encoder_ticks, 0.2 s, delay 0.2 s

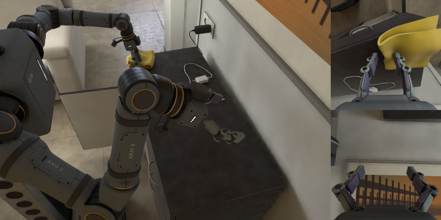R joints 47 29 118 29 -104 13, 598 -298 1265, 85 0 -53, -1 100 -1, 106. L joints -9 78 102 77 -70 -5, 461 459 913, 22 -6 -97, 27 96 0, 44. Torso joints 724. Camera 388 -619 1671, 13 67 -73, 98 -21 -1
2588,2377,3395,2384,862,2200,106,1945,2935,3203,2929,1247,1996,44,724

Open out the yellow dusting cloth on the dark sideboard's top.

2589,2376,3395,2383,861,2200,106,2011,2965,3211,2969,1161,2006,44,724
